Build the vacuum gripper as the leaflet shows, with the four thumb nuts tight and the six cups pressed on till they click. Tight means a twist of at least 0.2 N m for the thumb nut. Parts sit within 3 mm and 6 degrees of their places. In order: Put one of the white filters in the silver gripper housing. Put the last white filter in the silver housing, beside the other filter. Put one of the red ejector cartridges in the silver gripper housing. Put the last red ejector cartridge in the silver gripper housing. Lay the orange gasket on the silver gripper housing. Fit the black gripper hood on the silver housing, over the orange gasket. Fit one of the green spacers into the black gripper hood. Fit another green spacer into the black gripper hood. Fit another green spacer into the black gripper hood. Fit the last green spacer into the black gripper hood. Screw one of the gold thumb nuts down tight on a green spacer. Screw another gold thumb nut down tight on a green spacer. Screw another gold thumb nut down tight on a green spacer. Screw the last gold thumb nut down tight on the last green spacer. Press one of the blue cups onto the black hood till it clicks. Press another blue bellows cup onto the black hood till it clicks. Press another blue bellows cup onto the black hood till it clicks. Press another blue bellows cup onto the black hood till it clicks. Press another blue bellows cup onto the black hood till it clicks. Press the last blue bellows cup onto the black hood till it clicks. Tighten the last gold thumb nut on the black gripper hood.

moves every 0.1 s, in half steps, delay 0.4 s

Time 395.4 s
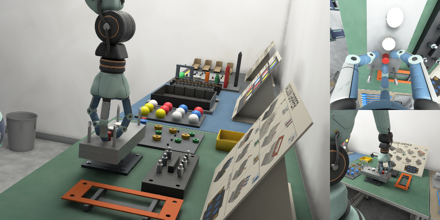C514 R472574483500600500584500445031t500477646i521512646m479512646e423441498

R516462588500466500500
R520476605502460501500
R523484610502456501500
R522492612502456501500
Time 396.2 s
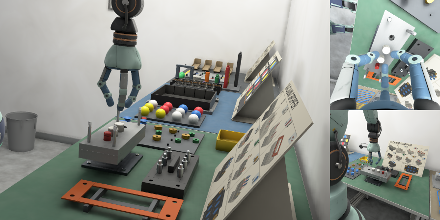C514 R476560507500600499597500474032t500477646i521512646m479512646e415436509

R523514613503456500500
R522520612503456500500
R521526609503458500500
R520532605501460498500
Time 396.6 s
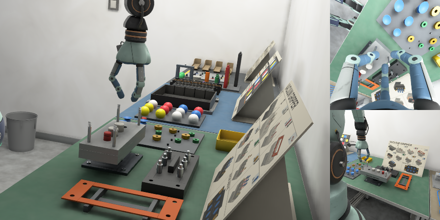C514 R480559528500600499600500503032t500477646i521512646m479512646e419438517

R518542598501462498500
R514548581503468500500
R512552559503476500500
R508550536501486498500
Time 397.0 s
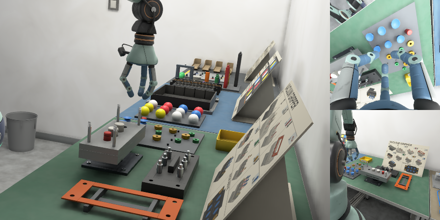C514 R486563556500600499592500540032t500477646i521512646m479512646e426445528

R504544517501492498500
R500534506
R502526501
R500516500
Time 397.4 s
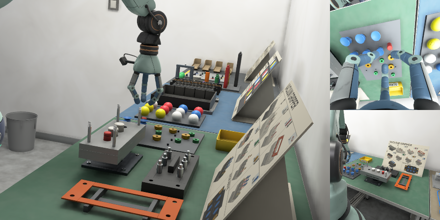C514 R489573574500600500580500561032t500477646i521512646m479512646e433455539

R500508500
hold
hold
hold
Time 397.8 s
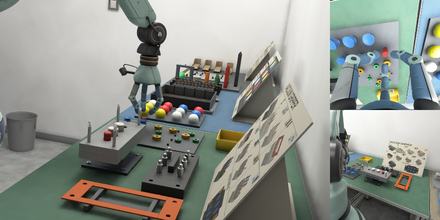C514 R490581577500600500577500563032t500477646i521512646m479512646e436460542

R501510498
R501520498t500504500i496498500m504498500
R501524498
R500522500t500504500i496498500m504498500
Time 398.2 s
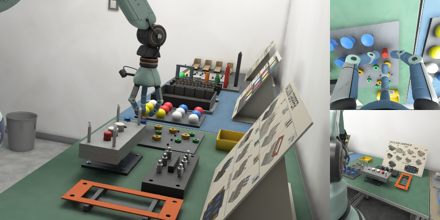C514 R490582577500600500577500563032t500477646i521512646m479512646e437460542

R500518500t500504500i496498500m504498500
R500512500t500504500i496498500m504498500
R500506500t500504500i496498500m504498500
Rt500504500i496497500m504497500
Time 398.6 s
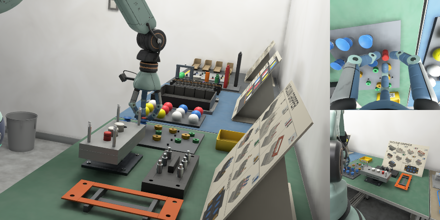C514 R490587576500600500577500563025t500480646i518510647m482511646e438462543

Rt500504500i495497500m504497500
Rt500503499i495497498m504497498
Rt500508496i488493493m511493493
Rt500513492i482490487m518490488
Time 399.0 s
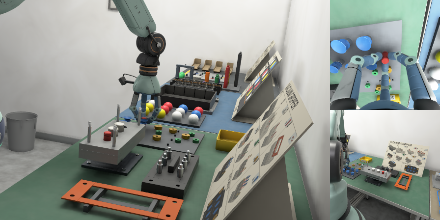C514 R490589576501600500577500563016t500485647i514508647m486508647e439464543

R500498500t500514492i482490488m518490488
R500488500
R500476500
R500456500
R500440494
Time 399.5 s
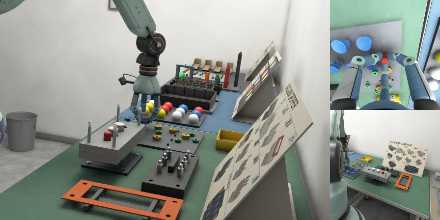C514 R490589576500600500577500563012t500486646i512507646m487507646e439464543

R495432469499504502500
R489434440499506502500
R487442417500508500500
R484454406500508500500
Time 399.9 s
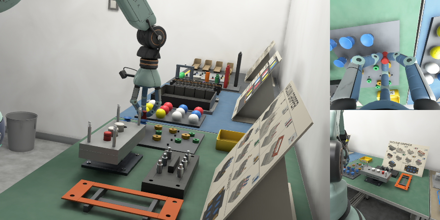C514 R490581576501600500577499563012t500486646i512507646m487507646e437460542

R484464400499508502500
R482470399499510502500
R482474396499510502500
R482480396499510502500
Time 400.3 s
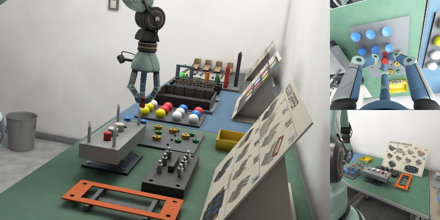C514 R487568562501600500580499560012t500486646i512507646m488507646e430450533

R482488396499510502500
R482496399499510502500
R486508410499508502500
R488518428498506499500
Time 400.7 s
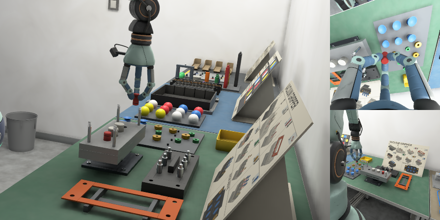C514 R483561539500600500584499554012t500486646i512507646m488507646e422441521

R491526452498506499500
R494530473
R499530489
R500524497
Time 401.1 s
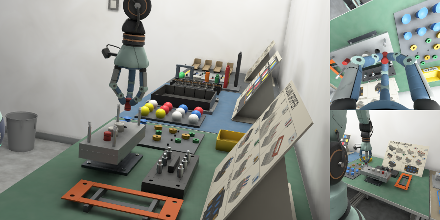C514 R480562518500600501588500548012t500486646i512507646m488507646e418438513

R500516500
R500508500
R500502500
hold
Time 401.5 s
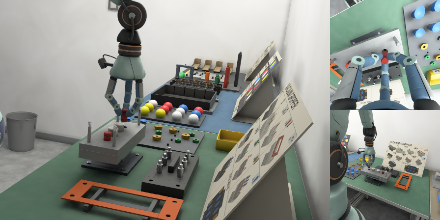C514 R479567513500600500589500546012t500486646i512507646m488507646e421440511

hold
R500502500
hold
R500504500
R500508500
R500512500
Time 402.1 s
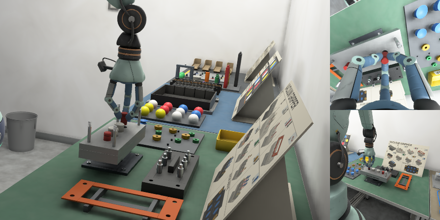C514 R479570513500600500589500546012t500486646i512507646m488507646e423440511

R500512500
R500512500
R500512500
R500510500
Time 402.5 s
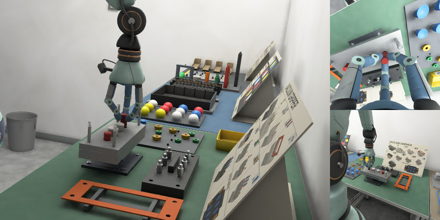C514 R479571513500600500589500546012t500486646i512507646m488507646e423441511

R500508500
R500506500
R500504500
Ri484490490
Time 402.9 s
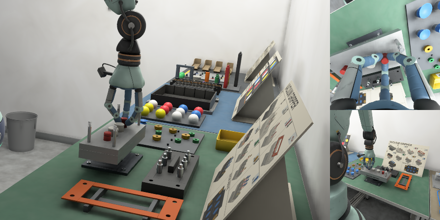C514 R479574513500600500589500546012t500486646i512507646m488507646e425442511

hold
hold
R500498500t500508496i491494495m509494495
R500496500t500501500i499499500m501499500
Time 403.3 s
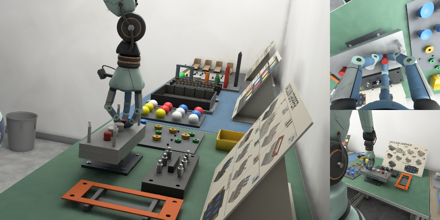C514 R479575513500600500589500546012t500486646i512507646m488507646e426443511

Rt500498500i501501500m498501500
Rt500496500i503502500m497502500
Rt500493499i507504499m494503499
Rt500493500i507504500m494504500
Rm496503500
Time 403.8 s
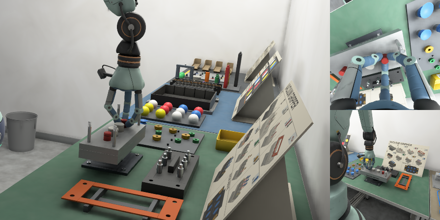C514 R479574513500600500589500546013t500485646i512507646m487507646e426443511

R500498500t500498501m498501501
R500490500
R500480500t500494500i506504500m494503500
R500460494500502500500t500482500i516510500m484509500
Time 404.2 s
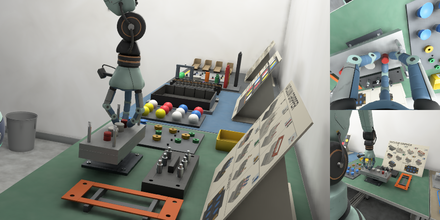C514 R479574513500600500589500546023t500480646i517509646m483510646e426443511

R500444484499504502500t500471500i525515500m475515500
R497442455499512502500t500465500i531518500m469518500
R495450421500522500500t500470500i528516500m472516500
R493464398500530500500i518510499
